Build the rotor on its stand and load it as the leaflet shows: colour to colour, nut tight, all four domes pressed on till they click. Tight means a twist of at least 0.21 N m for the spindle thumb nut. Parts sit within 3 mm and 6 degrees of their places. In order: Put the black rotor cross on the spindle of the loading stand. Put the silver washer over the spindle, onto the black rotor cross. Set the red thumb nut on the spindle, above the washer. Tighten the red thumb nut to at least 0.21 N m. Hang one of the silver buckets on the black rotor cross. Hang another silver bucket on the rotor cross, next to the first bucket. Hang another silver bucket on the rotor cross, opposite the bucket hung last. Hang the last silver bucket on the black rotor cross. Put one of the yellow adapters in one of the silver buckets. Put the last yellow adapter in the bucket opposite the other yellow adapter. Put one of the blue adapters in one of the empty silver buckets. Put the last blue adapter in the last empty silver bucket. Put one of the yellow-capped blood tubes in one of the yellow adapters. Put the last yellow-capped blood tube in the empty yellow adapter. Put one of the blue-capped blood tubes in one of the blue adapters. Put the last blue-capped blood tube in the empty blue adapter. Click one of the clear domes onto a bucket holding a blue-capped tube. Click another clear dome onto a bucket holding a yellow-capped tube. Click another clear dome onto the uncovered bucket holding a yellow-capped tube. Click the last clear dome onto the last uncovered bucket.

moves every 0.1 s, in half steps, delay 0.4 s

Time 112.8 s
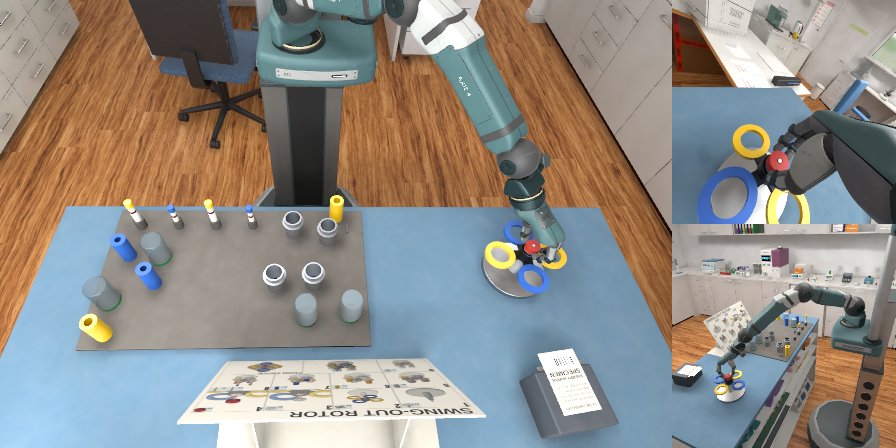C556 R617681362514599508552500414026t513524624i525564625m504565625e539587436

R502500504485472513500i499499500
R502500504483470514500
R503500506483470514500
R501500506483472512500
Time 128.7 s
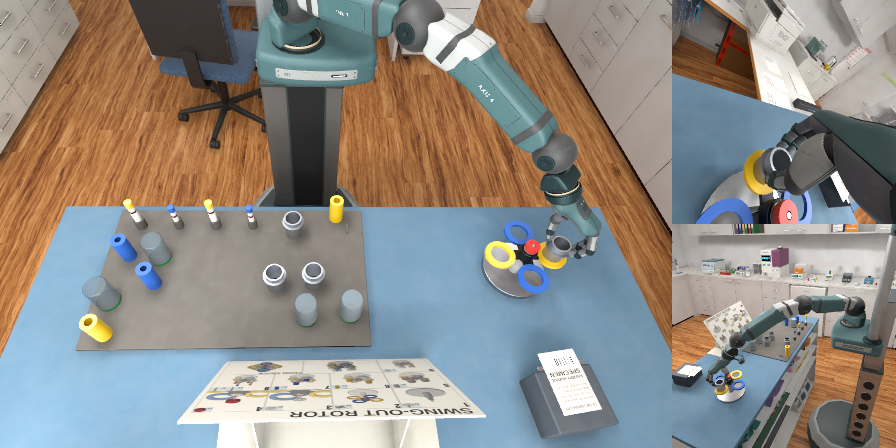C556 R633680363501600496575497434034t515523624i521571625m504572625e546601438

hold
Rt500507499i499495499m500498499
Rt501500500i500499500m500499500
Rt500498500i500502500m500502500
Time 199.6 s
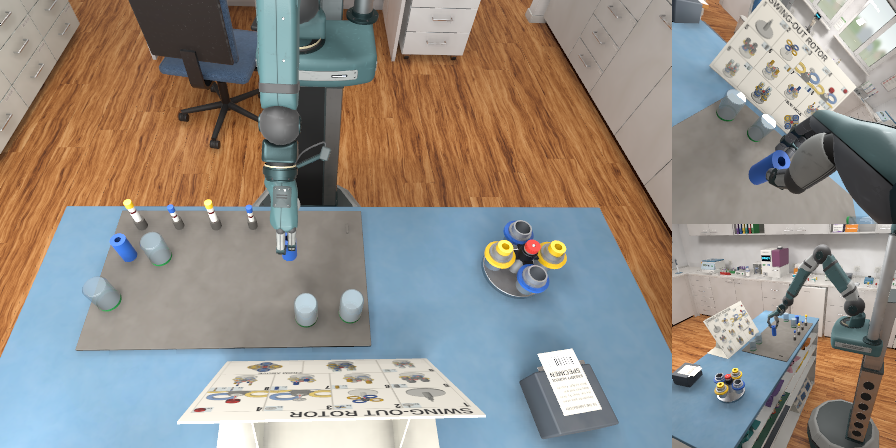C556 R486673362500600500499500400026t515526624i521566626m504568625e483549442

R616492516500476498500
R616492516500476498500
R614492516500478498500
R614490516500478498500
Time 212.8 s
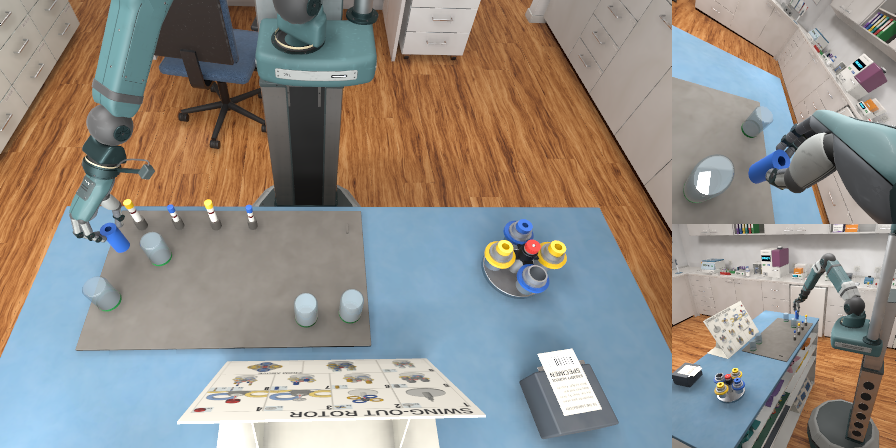C556 R386677370500600500436500423028t515526624i521568625m504569625e441564443

R608480490500482500500t501512497i500492498
R609492488502480498500t501513497i500491498
R611498488502480498500t501514497i500490498m500495499
R613500488500480498500
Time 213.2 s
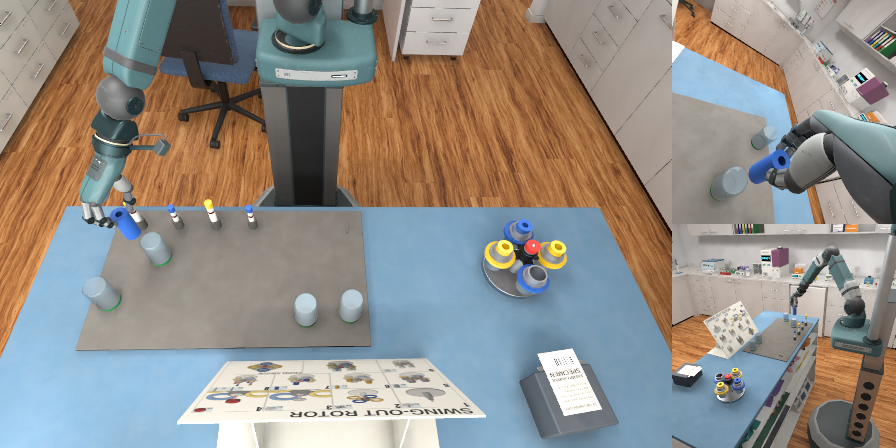C556 R400663369499600500443499418028t515526624i521568625m504569625e451553448

R616500490500478500500
R616500490500478500500
R615500488500478498500
R613500488500478498500
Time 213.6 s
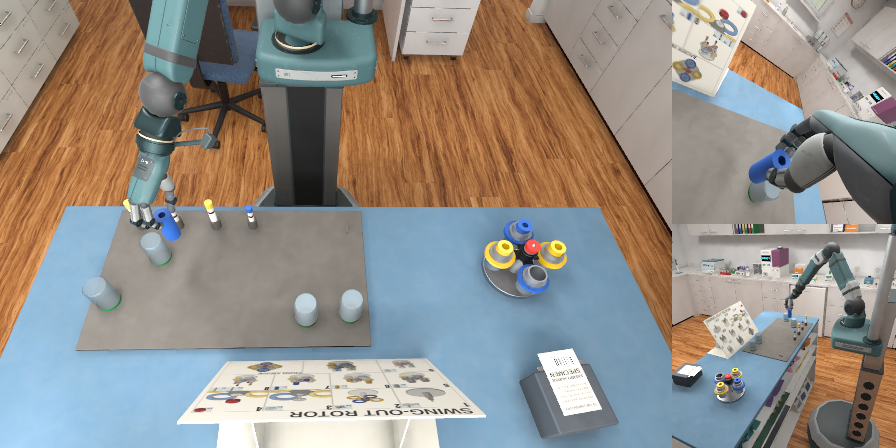C556 R423661367499600500455500410027t515527624i522568625m504569625e461547450

R614500490500476500500
R616500490500476500500
R615500488500476498500
R615500488500476498500
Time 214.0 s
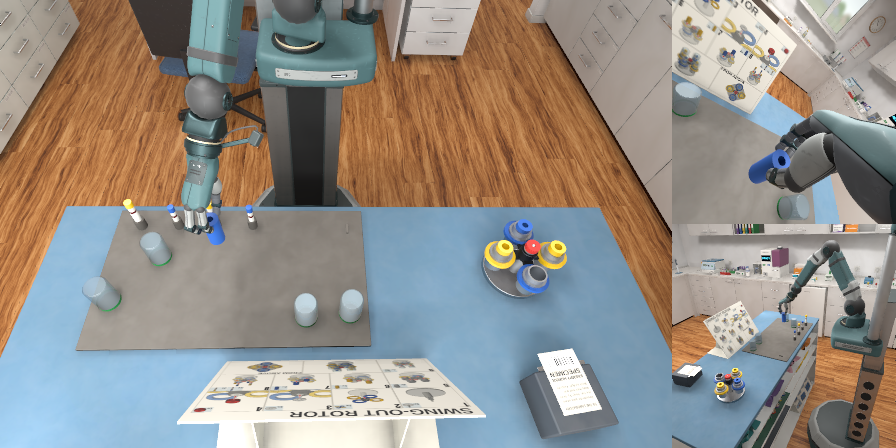C556 R447661364499600500471499404026t515527624i522567626m504568625e469545451

R616500490500476500500
R616498490500476500500
R616498490500476498500
R616500490500478498500
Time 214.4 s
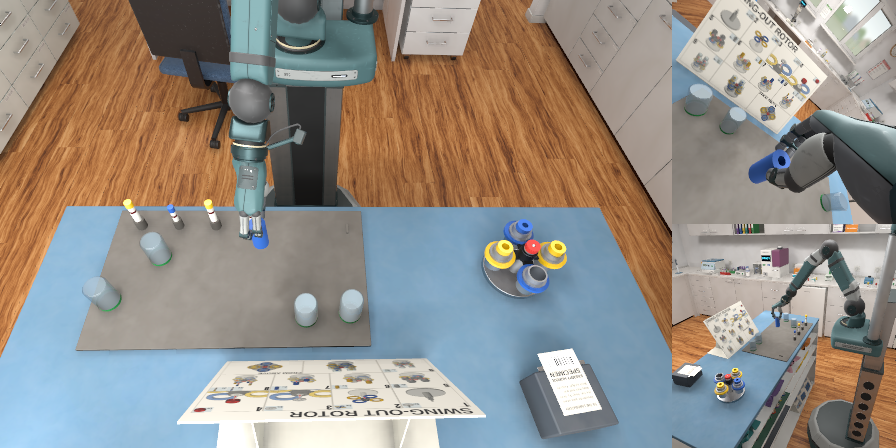C556 R471661362499600500489500401026t515527624i522567626m504568625e477544450

R616500492500478498500
R616500492500478500500
R616500492500478500500
R616500492500478500500
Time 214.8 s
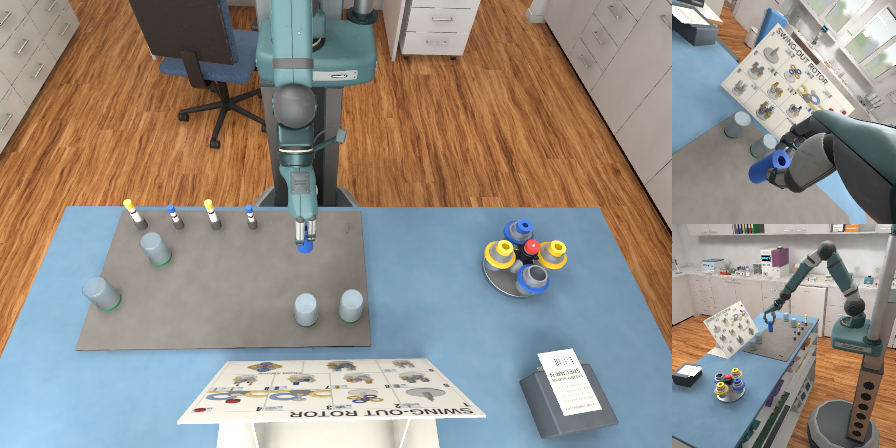C556 R495661359499600499507499400026t515527624i522567626m504568625e485544449

R616500492500480498500
R614498492498480498500
R614498492498480500500
R614500492500480500500
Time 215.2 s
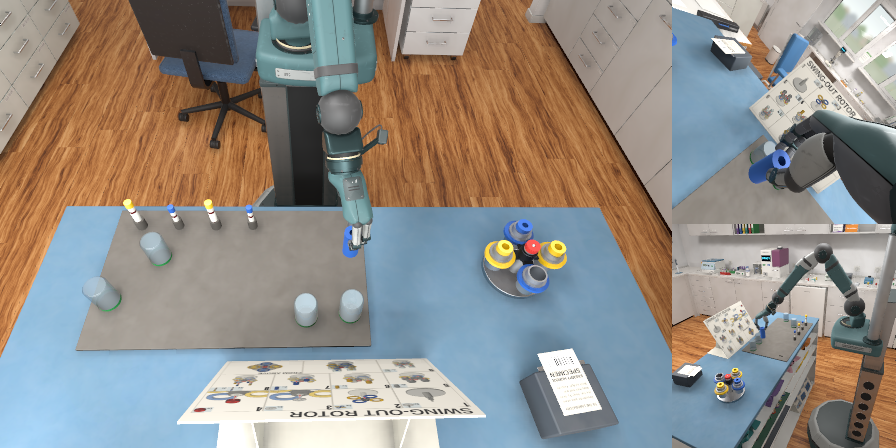C556 R519661357499600500523500403026t515527624i522567625m504568625e494546447

R614500492500482498500
R612500492500484498500
R612498492500484498500
R612498492498484498500
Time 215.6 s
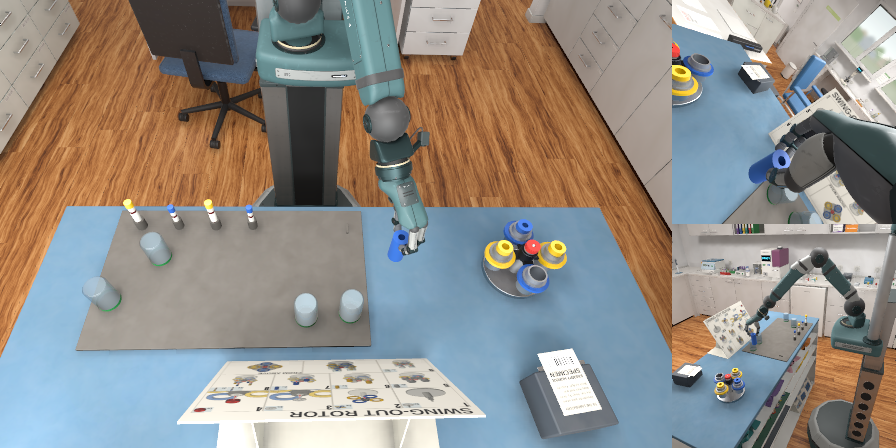C556 R542661355499600499538500408026t515527624i522567625m504568625e503551443

R612500492498484498500
R612500494500484500500i498491497m501494498
R612500494500486500500
R610500492498486498500
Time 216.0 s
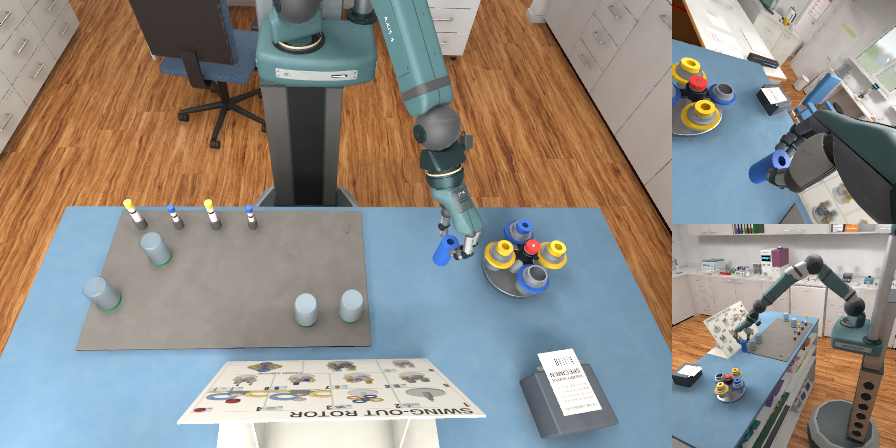C556 R566661352499600499549500413026t515527624i522567625m504568625e513557440

R608500492498488498500
R604502493498488498500
R592506494498490498500
R578510495500492498500
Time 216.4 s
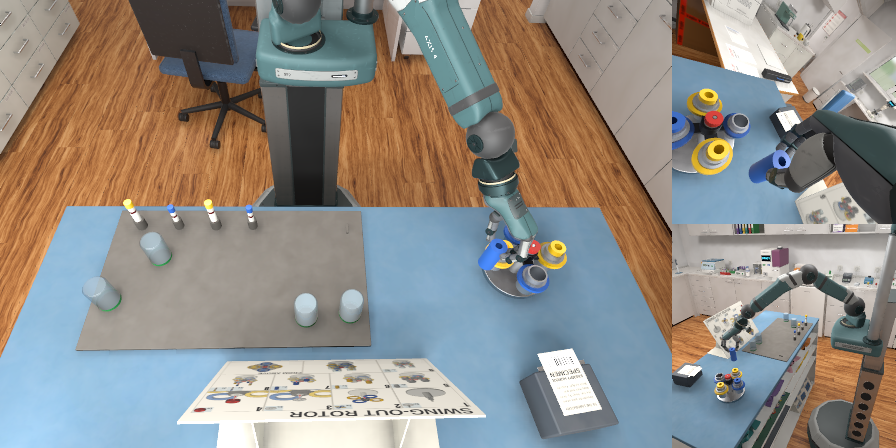C556 R590661350499600499559500419026t515526624i521567625m504568625e524568437

R554516497500494498500
R532522497t501512497i500493498m501495498
R514514499t501511497m501496498
Rt501509498i500495499m501496499
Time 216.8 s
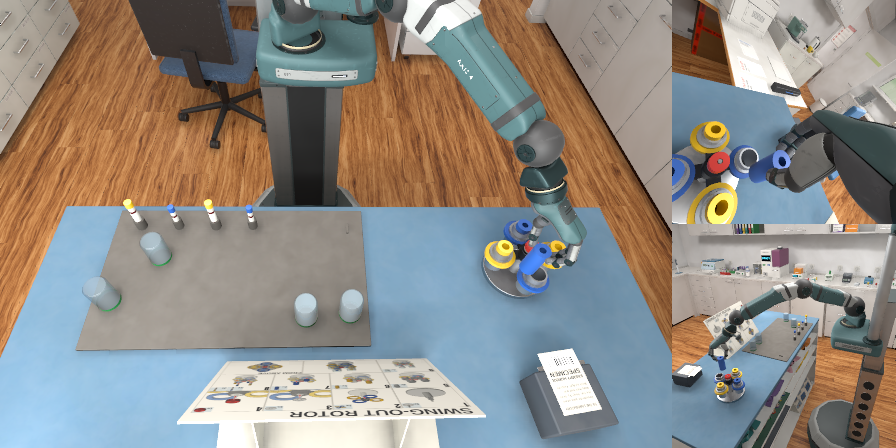C556 R611662348499600499566500424026t515526624i521567625m504568625e534583434

hold
hold
R500502500i499494499
R500504500
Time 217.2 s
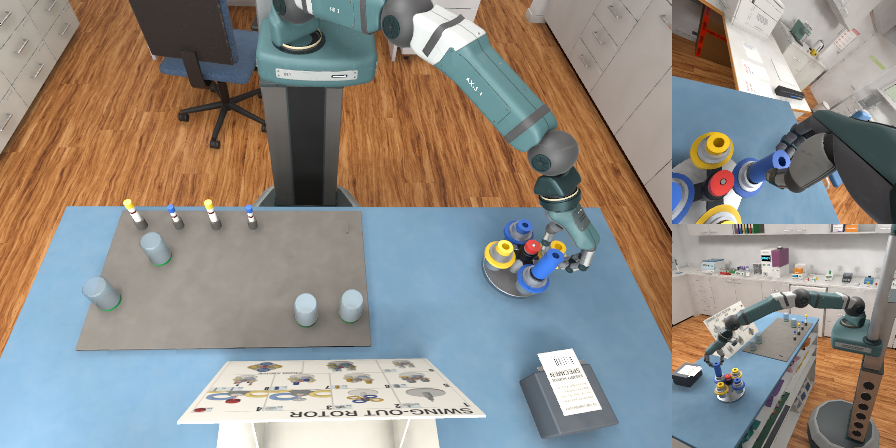C556 R617666348500600499567499426027t515526624i521567625m504568625e538594432

R498510500
R498514500
R498510500
R500504500
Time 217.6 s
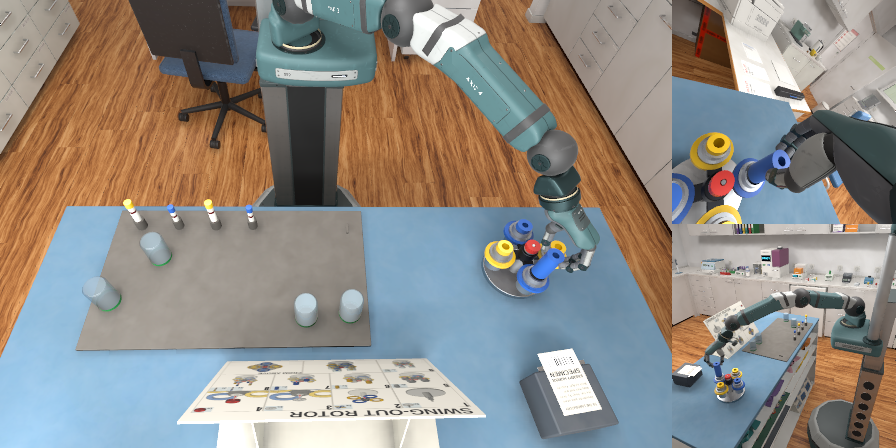C556 R617666348500600499567499426027t516526624i521567625m505568625e538594432

hold
hold
R498520500
R498540500
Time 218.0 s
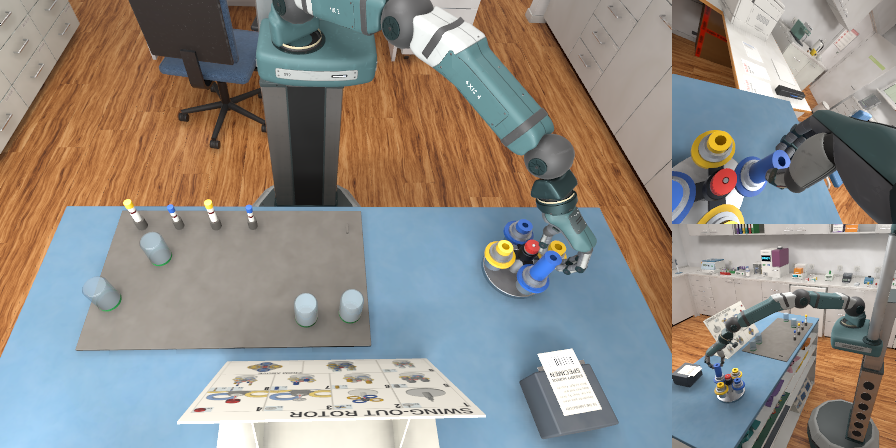C556 R617668348500600498567499426027t516526624i521567625m505568625e538595432

R500552500
R500550500
R498542502
R500530500
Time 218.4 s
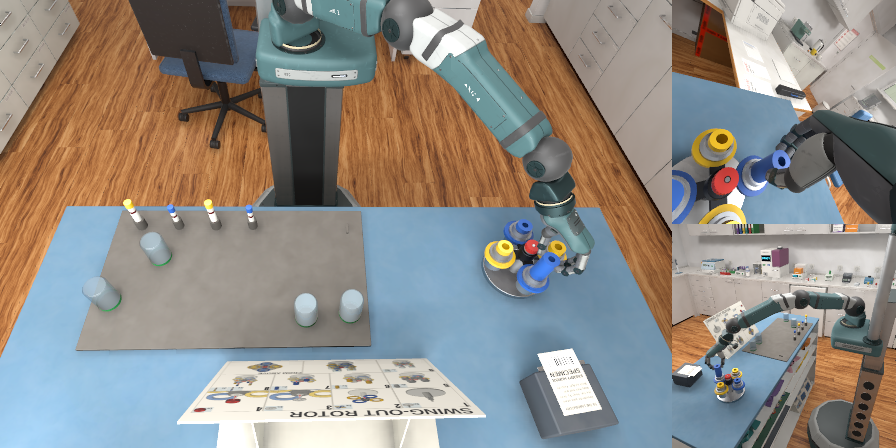C556 R617671348500600499567499426027t516526624i521567625m505568625e539596432

R500516500
hold
hold
Rt500507499i499496499m500497499
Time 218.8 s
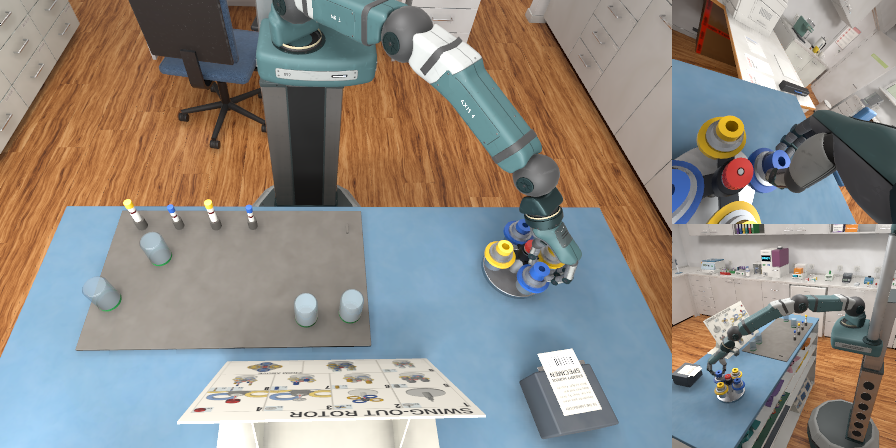C556 R617681348500600499567499426027t516526624i521567625m505568625e539601431

Rt500502500i500499500m500499500
Rt500499500i500501500m500501500
Rt500497500i500503500m500503500
Rt500496500i500505500m500505500
Rt500492500i500508500m500509500
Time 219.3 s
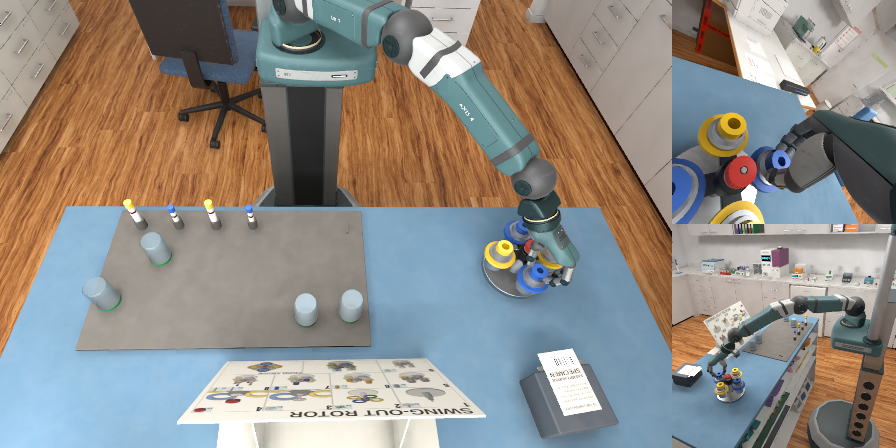C556 R617682348500600498567499426027t516526625i521567625m505568625e540603431

Rt500494500i500506500m500506500
Rt500497500m500502500
hold
hold
